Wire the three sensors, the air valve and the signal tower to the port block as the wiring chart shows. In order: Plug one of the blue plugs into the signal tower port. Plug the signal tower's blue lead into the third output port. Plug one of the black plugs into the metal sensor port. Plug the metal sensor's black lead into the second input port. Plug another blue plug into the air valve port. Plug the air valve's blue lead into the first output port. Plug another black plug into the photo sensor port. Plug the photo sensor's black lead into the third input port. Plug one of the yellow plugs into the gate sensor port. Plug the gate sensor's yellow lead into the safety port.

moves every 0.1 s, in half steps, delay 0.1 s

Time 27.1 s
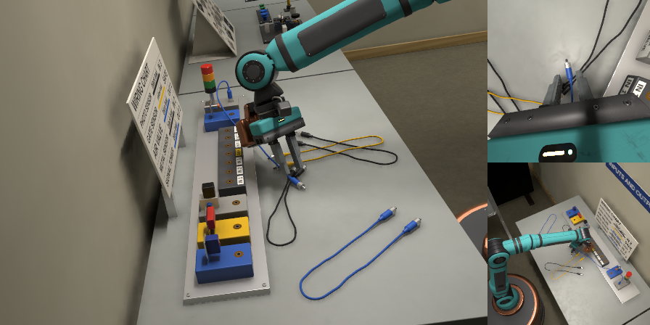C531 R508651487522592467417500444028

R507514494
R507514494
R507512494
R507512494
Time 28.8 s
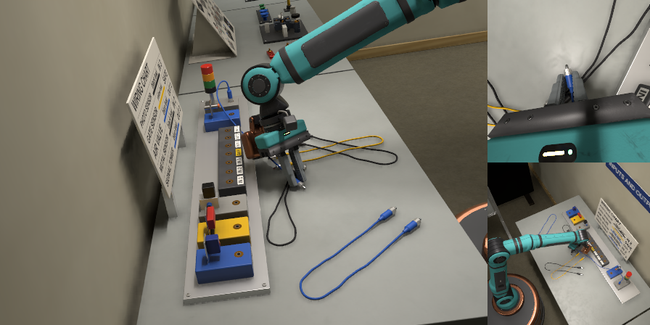C531 R509658484522592467417500444013

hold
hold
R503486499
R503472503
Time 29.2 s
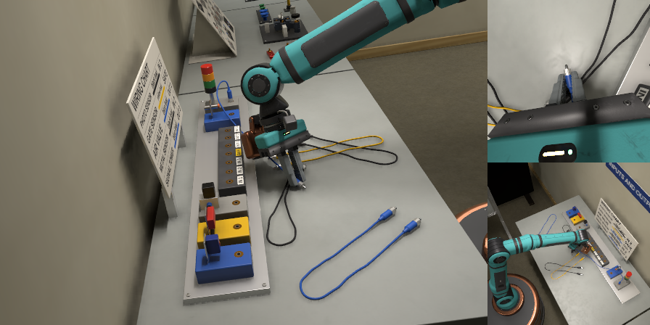C531 R509657484522592467417500444013

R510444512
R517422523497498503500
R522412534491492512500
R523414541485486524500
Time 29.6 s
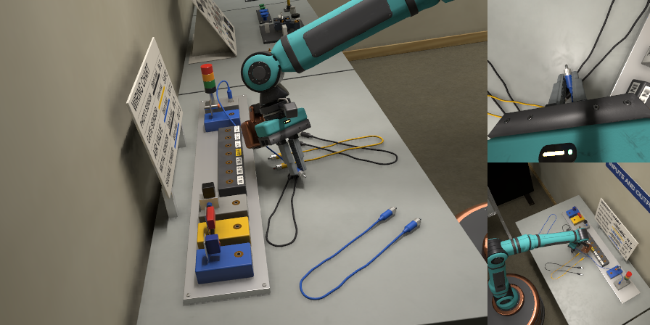C531 R511648487521592466418498443014

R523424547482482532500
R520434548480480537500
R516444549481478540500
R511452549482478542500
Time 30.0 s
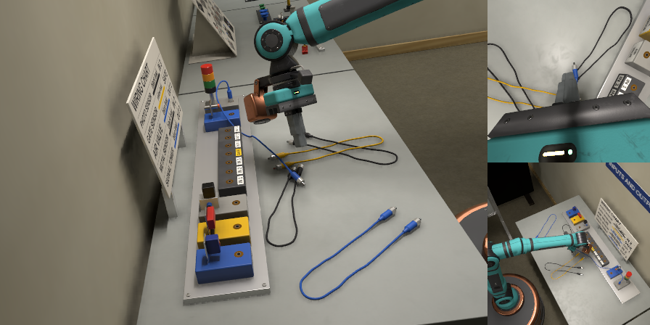C531 R514638494510591459425480437000

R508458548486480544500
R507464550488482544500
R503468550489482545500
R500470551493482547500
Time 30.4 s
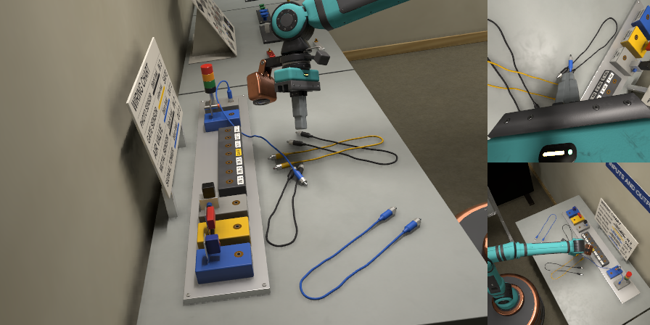C531 R515632501494587452439459432000

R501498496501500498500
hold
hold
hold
